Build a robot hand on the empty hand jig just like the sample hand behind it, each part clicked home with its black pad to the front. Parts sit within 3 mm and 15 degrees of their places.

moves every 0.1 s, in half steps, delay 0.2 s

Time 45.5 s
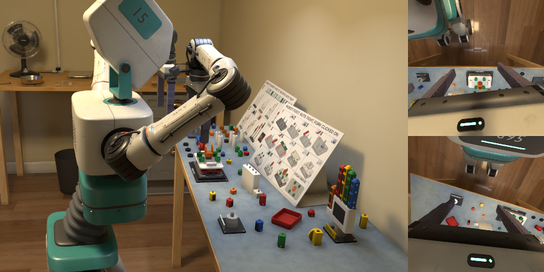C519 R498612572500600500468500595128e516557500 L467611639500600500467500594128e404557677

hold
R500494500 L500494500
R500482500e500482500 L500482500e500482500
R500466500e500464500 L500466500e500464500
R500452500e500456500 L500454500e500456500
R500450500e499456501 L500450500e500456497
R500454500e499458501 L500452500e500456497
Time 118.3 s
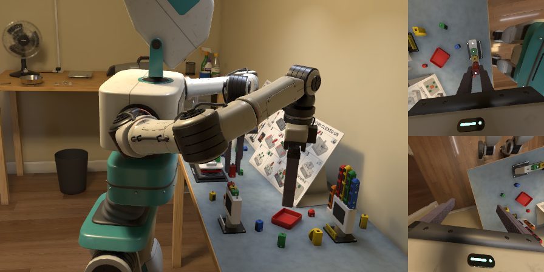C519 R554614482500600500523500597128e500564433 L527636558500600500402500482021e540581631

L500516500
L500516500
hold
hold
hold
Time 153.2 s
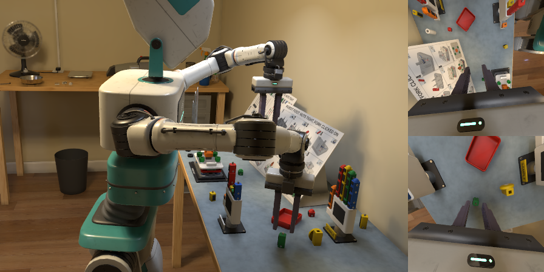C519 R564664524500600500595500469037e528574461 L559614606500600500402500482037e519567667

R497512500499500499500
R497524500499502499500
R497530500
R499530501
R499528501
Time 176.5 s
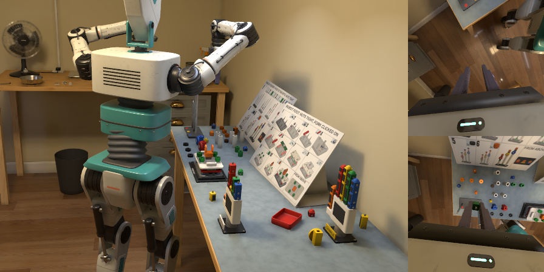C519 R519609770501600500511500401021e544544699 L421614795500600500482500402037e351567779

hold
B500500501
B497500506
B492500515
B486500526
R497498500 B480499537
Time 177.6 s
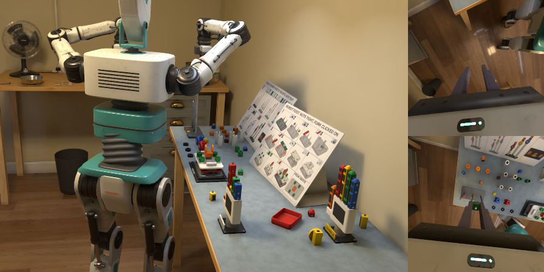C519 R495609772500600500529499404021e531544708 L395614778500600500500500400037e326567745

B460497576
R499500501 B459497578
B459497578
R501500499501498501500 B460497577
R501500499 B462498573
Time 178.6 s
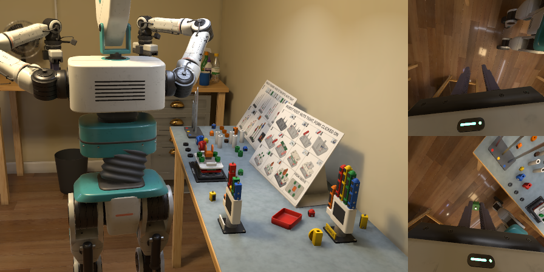C519 R429609750500600500575500434021e495544715 L341614703500600500553500415037e299567640

R503502503500502500500 B487500526
B493500515
L501500504 B498500504
B500500496
B500500491
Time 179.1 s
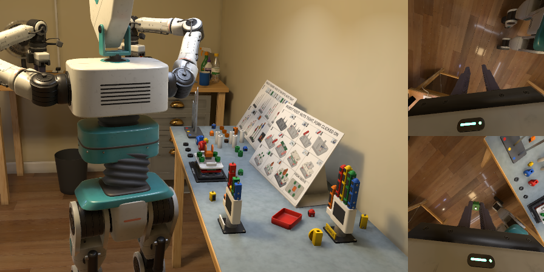C519 R419609743500600501581500441021e489544714 L335614686500600500561500421037e301567624

R501500499 B500500486
B500500482
R501500501 B500500477
R501500501 L501500501 B500500472
B500500467
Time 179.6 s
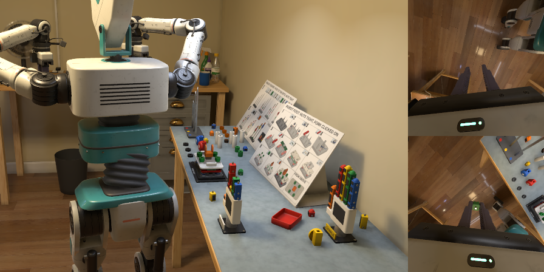C519 R426609743500600500578500438021e495544711 L339614692500600500557500418037e302567632

B499500463
B499500459
R501500499 B500500454
B500500450
R501500501 L501500501 B500500446
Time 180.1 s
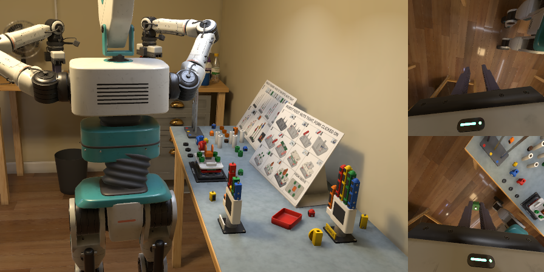C519 R444609743500600500569500427021e509544700 L351614704500600500545500411037e306567651

B500500442
B500500438
B500500435
B500500432
R501500499 B500500429
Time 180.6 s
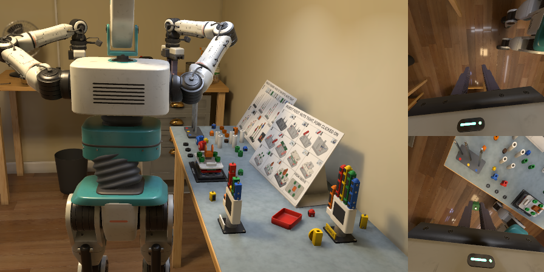C519 R473609737500600500551500414021e527544680 L373614719500600500524500403037e318567678

B500500427
B500500424
R500500500 B500500422
B500500420
L503500500 B500500418
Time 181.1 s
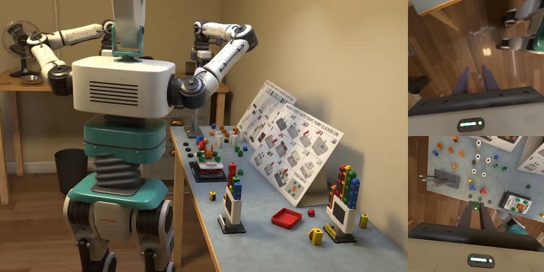C519 R505609720500600500525500403021e542544650 L405614731499600500497500400037e341567707

B500500417
B500500416
B500500415
B500500414
B500500414
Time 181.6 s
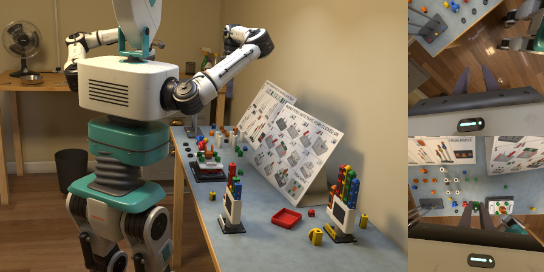C519 R535609692500600500494500400021e548544614 L444614733499600500466500406037e376566731

B500500414
B500500415
B500500415
B500500416
B500500417
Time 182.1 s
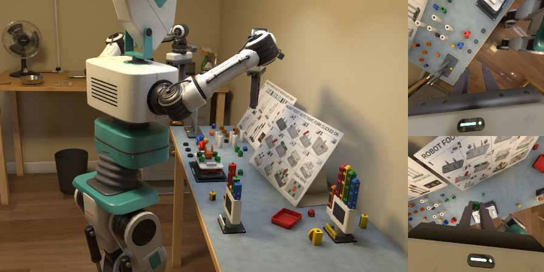C519 R555609654500600500462500408021e542544576 L482614723499600500437500422037e417566743

B500500419
L499500501 B500500421
B500500423
B500500425
B500500427
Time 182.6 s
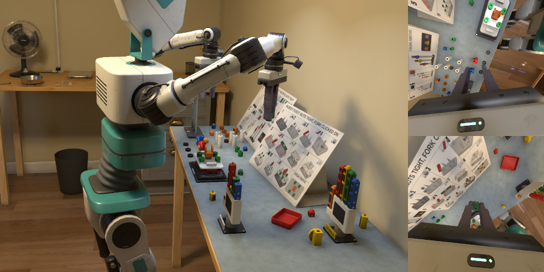C519 R562609614500600500435500424021e526544544 L513614702499600500416500445037e457567741

B500500430
B500500434
B500500437
B500500440
B500500443
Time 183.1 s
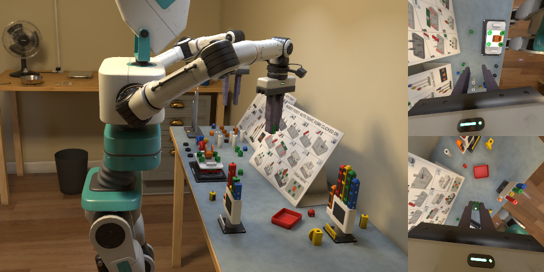C519 R557609579500600500417500444021e504544522 L534614677500600500405500470037e490567730

B500500448
L499500501 B500500452
R501500501 B500500456
B500500460
B500500465
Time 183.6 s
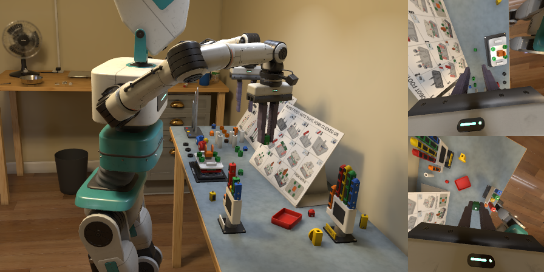C519 R548609554500600500408500462021e485544509 L545614655500600501401500490037e511567717

B500500469
B500500474
B500500479
R500500503 B500500484
L500500503 B500500488
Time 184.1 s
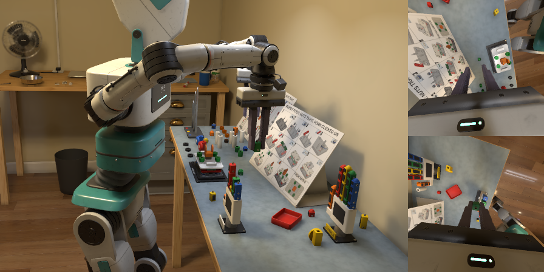C519 R540609541500600500404500473021e473544504 L549614641500600501400500502037e522567707

B500500493
hold
hold
R490520509500502500500
R476544521500504500500
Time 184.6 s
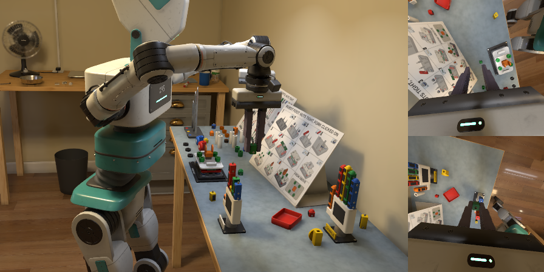C519 R538609538500600500403500476021e471544503 L550614638500600500400500505037e524567705

R467562529500506500500
R464570535500508500500
R470558530
R479538519503504500500
R490518509
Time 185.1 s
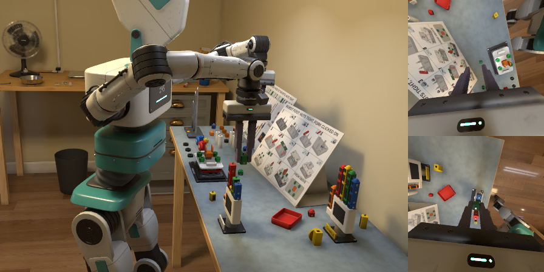C519 R530623545500600499402500481021e470547501 L550614638500600500400500505037e524567705

R497506503500500500500
hold
hold
hold
hold
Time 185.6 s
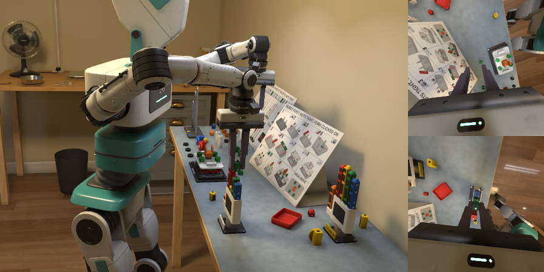C519 R529627546501600500402500482021e470547500 L550614638500600500400500505037e524567705

hold
R500510500501500501500
R501520499
R501524499
R500520500
R499518501
R500516500
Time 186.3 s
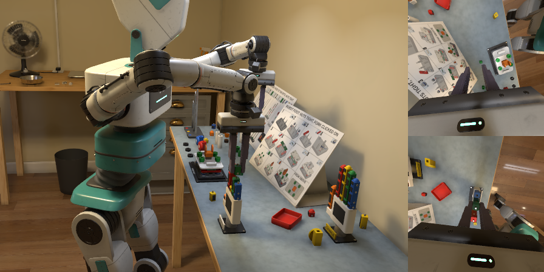C519 R529631546500600500402500482021e471549500 L550614638500600500400500505037e524567705

hold
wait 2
R500510500
R500516500
R500518500
hold
